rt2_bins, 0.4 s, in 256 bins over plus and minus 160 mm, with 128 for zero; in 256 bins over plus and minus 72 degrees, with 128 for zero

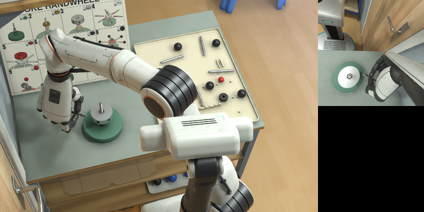R 519 299 979, 29 -28 -92, -73 56 -40, 0, tips 25 54 154, 27 78 157, 9 64 92, -15 60 81, -31 58 74. Base. Camera -352 344 2333, 51 -19 -84, -30 -95 3

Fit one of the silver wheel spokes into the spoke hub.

0 128 128 125 128 128 128 255 128 128 128 128 128 128 128 128 128 128 128 128 128 128 128 128 128 128
